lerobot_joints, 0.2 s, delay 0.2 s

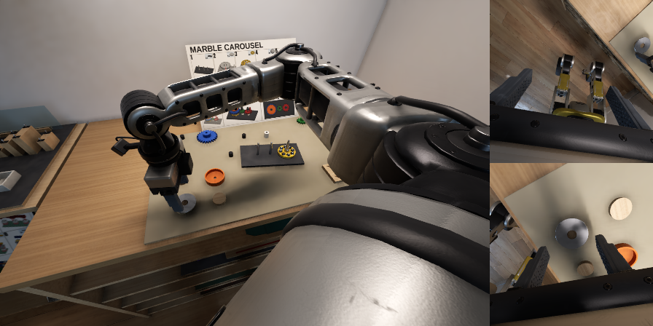R joints 87 41 -92 116 -94 88 26, 381 -131 871, 0 -1 -100, 75 -66 1, 69. L joints 121 40 -80 113 124 -106 81, 317 129 1114, 0 0 -100, 0 -100 0, 110. Torso joints 354. Base. Head -46 46. Camera 96 -58 1228, 49 -50 -72, -72 -70 0
{"right_j1.pos": 86.8, "right_j2.pos": 40.8, "right_j3.pos": -92.0, "right_j4.pos": 115.7, "right_j5.pos": -94.0, "right_j6.pos": 87.9, "right_j7.pos": 26.3, "right_grip.pos": 63, "left_j1.pos": 120.7, "left_j2.pos": 39.5, "left_j3.pos": -80.3, "left_j4.pos": 113.4, "left_j5.pos": 124.5, "left_j6.pos": -105.7, "left_j7.pos": 80.8, "left_grip.pos": 100, "t1.pos": 353.9, "forward.pos": 0.0, "left.pos": 0.0, "turn_left.pos": 0.0, "pan.pos": -45.7, "tilt.pos": 45.7}

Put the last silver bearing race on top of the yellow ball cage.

{"right_j1.pos": 86.5, "right_j2.pos": 40.8, "right_j3.pos": -92.1, "right_j4.pos": 115.6, "right_j5.pos": -94.5, "right_j6.pos": 87.5, "right_j7.pos": 26.2, "right_grip.pos": 63, "left_j1.pos": 120.7, "left_j2.pos": 39.5, "left_j3.pos": -80.3, "left_j4.pos": 113.4, "left_j5.pos": 124.5, "left_j6.pos": -105.7, "left_j7.pos": 80.8, "left_grip.pos": 100, "t1.pos": 353.8, "forward.pos": 0.0, "left.pos": 0.0, "turn_left.pos": 0.0, "pan.pos": -45.7, "tilt.pos": 45.7}
